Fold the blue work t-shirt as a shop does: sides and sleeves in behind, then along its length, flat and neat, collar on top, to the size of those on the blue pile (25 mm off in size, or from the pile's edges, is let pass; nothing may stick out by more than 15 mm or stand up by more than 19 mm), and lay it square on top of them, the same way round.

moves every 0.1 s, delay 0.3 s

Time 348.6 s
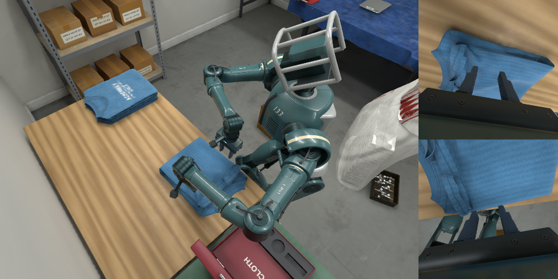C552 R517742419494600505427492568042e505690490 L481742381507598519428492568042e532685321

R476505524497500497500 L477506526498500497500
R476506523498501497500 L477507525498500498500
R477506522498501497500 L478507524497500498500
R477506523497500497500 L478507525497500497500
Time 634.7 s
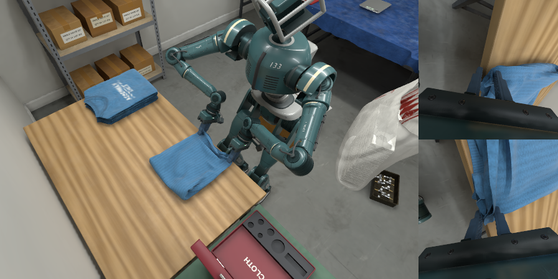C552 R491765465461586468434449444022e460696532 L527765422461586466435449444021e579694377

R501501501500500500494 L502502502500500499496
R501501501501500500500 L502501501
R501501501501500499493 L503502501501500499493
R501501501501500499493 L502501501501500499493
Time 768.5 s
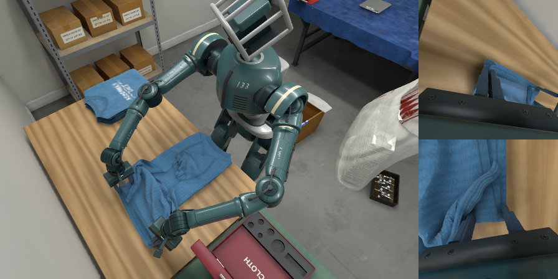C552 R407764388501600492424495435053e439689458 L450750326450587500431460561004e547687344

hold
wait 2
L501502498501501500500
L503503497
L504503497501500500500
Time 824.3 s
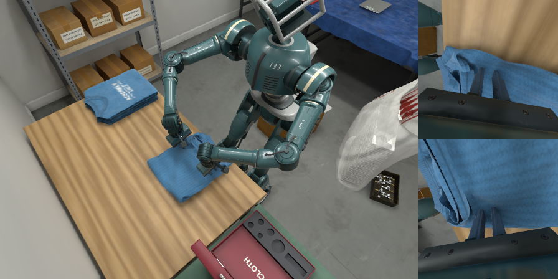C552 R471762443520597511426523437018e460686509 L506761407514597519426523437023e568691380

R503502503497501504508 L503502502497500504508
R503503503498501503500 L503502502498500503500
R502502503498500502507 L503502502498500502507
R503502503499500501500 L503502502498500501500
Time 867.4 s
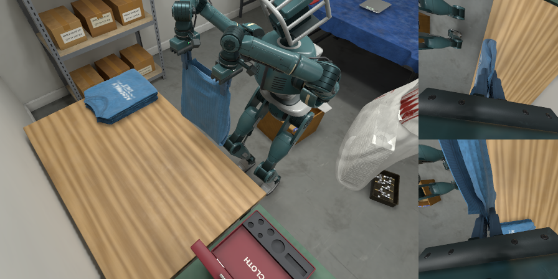C552 R478663469501600494428496431007e486632543 L515663431494600501428496431006e587629412

hold
L500500500
hold
R501499500
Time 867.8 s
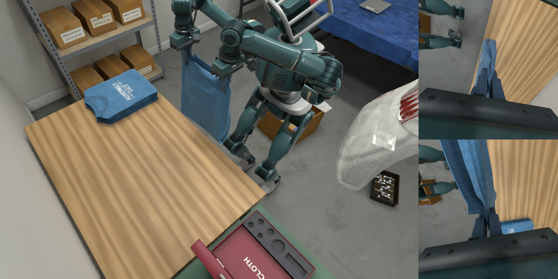C552 R478659469501600494428496431007e486628543 L515658431494600501428496431006e587624412

hold
hold
hold
R500500500 B501499500
B501497500
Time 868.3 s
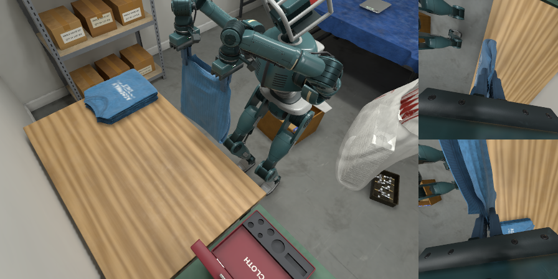C552 R478659469501600494428496431007e487628543 L515659431494600501428496431006e587624412

B500494500
B500491499
B501489499
B501487499
B501484499
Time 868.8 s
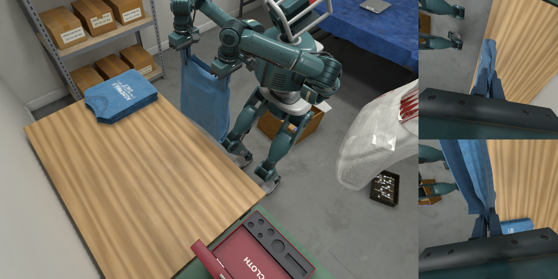C552 R477659469501600494428496431007e486628544 L514659431494600501428496431006e586624413

B501481498
B502479498
B502477498
B502475499
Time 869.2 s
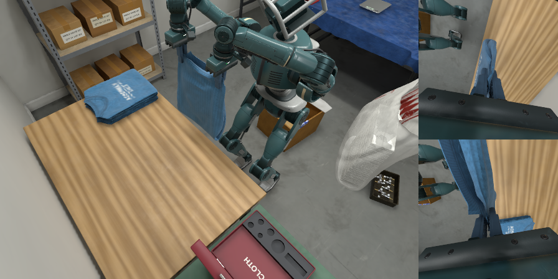C552 R473659474501600494428496431007e482628549 L509659436494600501428496431006e582624417

B502473498
B502471498
B502470498
B502468498
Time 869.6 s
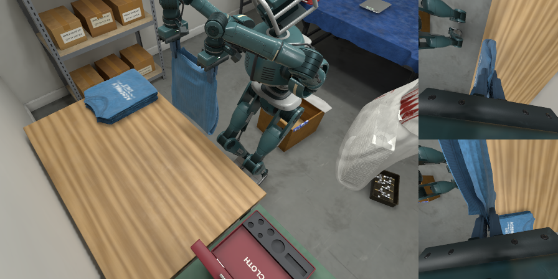C552 R466659481501600494427496432007e475628556 L502659443494600501427496431006e575624424

B502466497
B502465497
B503464497
B503462497
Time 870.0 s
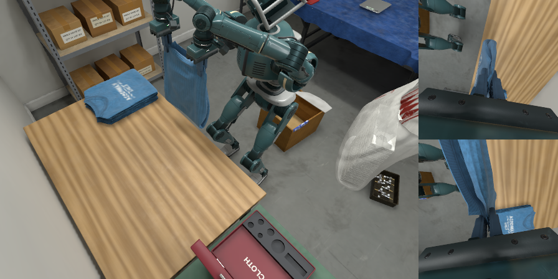C552 R457659492501600494427496432007e466628566 L493659453494600501427496432006e565624434

B503461497
B502461497
B502461497
B503460497
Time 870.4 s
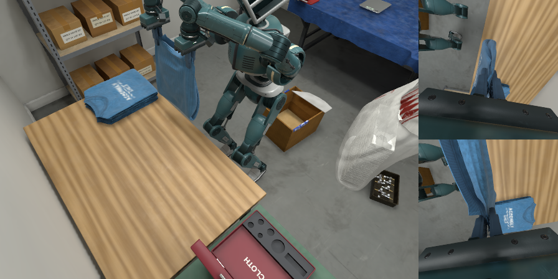C552 R445659504500600494426496433007e456628579 L481659466494600501426496432006e553624445

B503460497
B503460497
B503460497
B503460497
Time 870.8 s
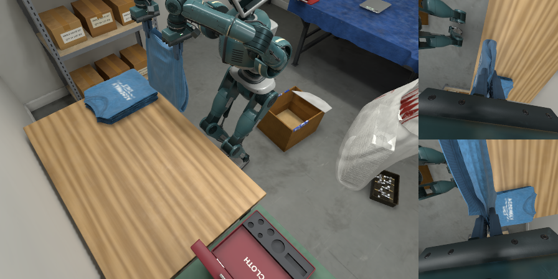C552 R434659518500600494425496433007e444628593 L469658479494600501426496433006e541624458

B503461497
B503461497
B502462497
B502463498
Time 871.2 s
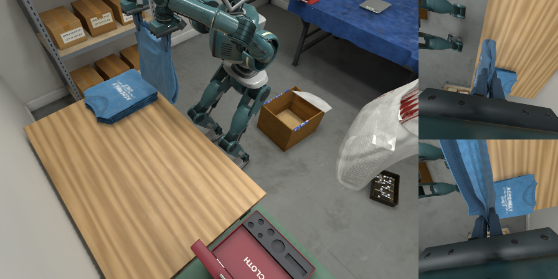C552 R421659532500600494425496434007e433628606 L456659493494600501425496434006e528624471

B502465498
B503466497
B503467497
B502469498
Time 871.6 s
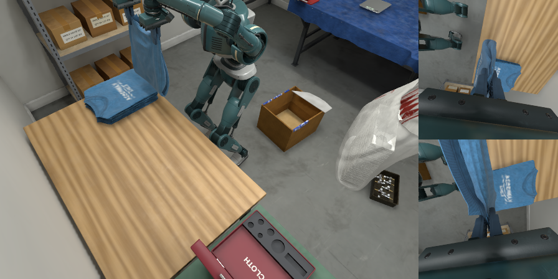C552 R410659546500600494424496435007e422628620 L444659506494600501425496434006e516624484

B502471498
B502473498
B502474498
B501476498
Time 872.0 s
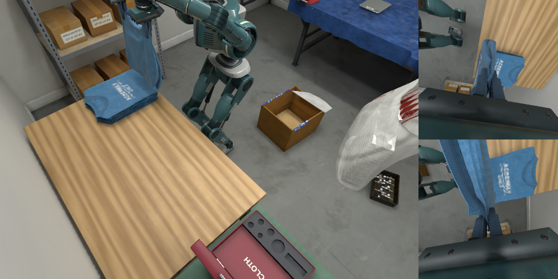C552 R400659557500600494424496435007e413628631 L434659517494600501424496435006e506624494

B501479498
B501482499
B501484499
B501486499
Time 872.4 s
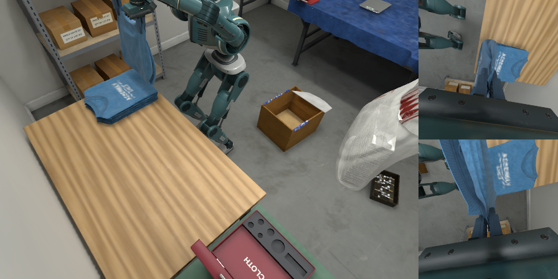C552 R392659566500600494423496436007e406628640 L426659526494600501424496435006e498624503

B501488499
B501491499
B501494499
B500496500
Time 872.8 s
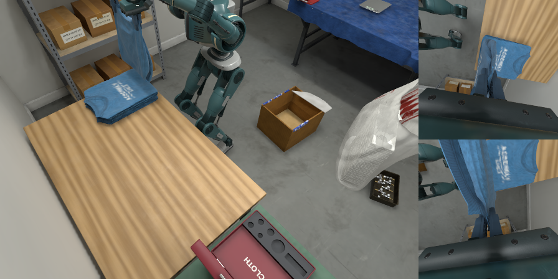C552 R388659572500600494423496436007e401628646 L422659532494600501424496436006e493624509

hold
hold
hold
hold
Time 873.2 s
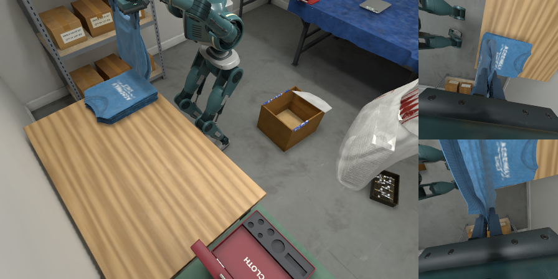C552 R386659575500600494423496436007e399628649 L419659535494600501423496436006e491624511

hold
hold
hold
hold
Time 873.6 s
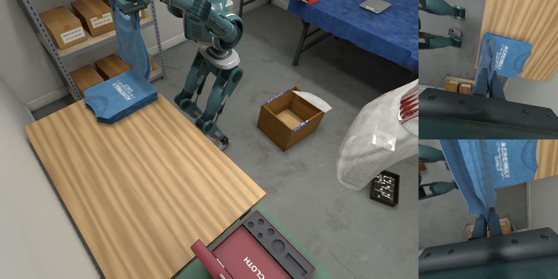C552 R386659575500600494423496436007e399628649 L420659535494600501423496436006e491624511

R503504502 L503504502
R506508503 L507508504
R507509504500499500500 L508509504500499500500
R507509504 L508509504
R507510504 L508509504
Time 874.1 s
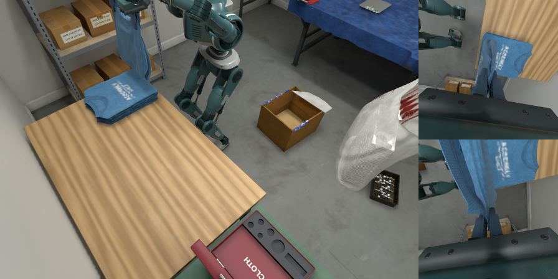C552 R387660575500600494423496436007e399628649 L420660535494600501423496436006e491624511

R507510503500499499500 L508509505
R507509504 L508509504501499500500
R507509504 L507509504
R507509503 L507509504
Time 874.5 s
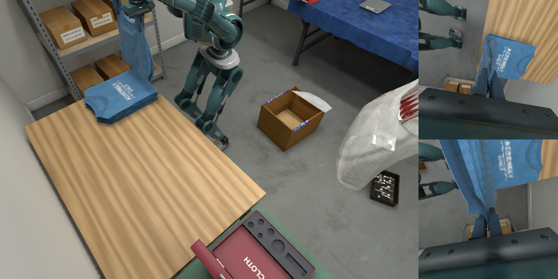C552 R390664577500600494424496435007e398629653 L424664537494600501424496435006e494625508

R507510504 L507509504
R506510504501500499500 L506510503500500499500
R506510503 L506510503
R506510503 L506510503501500499500
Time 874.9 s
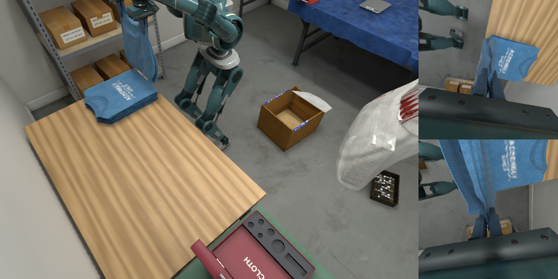C552 R393669578501600493424496435007e398631655 L427668539494600502425496434006e496626506

R506510504 L506509503
R506509504 L507509503
R506510503501500499500 L506510503
R505510503e500500502 L505510503501500499500
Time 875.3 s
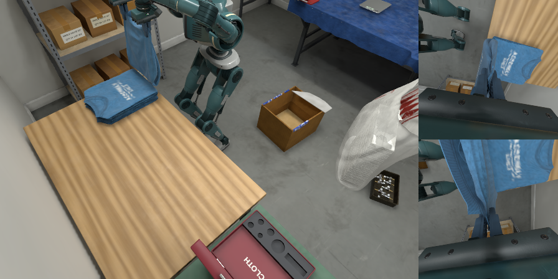C552 R395673580502600494424497435007e397632657 L430672540495600503425498434006e498627504

R504511502501500499500e500500503 L503510502
R503511502501500499500 L503511502501500499500
R502510502501500499500 L502511502501500499500
R499509500501500498500 L499509500501500498500e498501500
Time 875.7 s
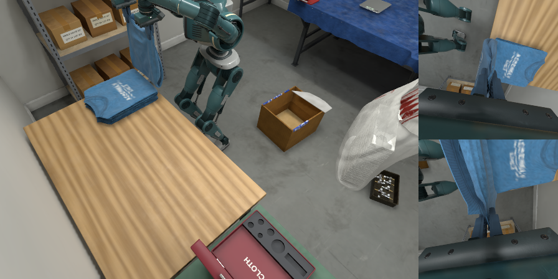C552 R398677581502600495424498435007e396633659 L432677541496600503425499434006e499628502

R496507497501500498500 L496507497501500498500
R493504494502500498500 L493504494501500499500
R491502492 L491502491501500499500
R490501491501500499500 L490501491502500499500
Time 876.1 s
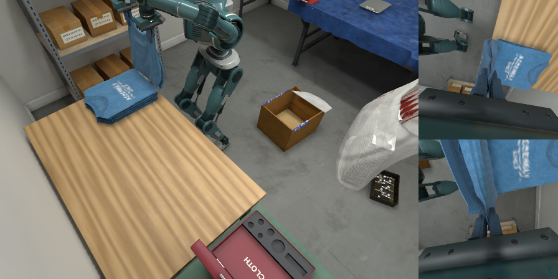C552 R398682581505600496424501435007e395634659 L432681542498600504425501434006e498629502

R490500491501500499500 L490501492
R490501491501500499500 L491501492501500499500
R491501491501499499500 L491501491501500498500
R491501492501500499500 L491501492
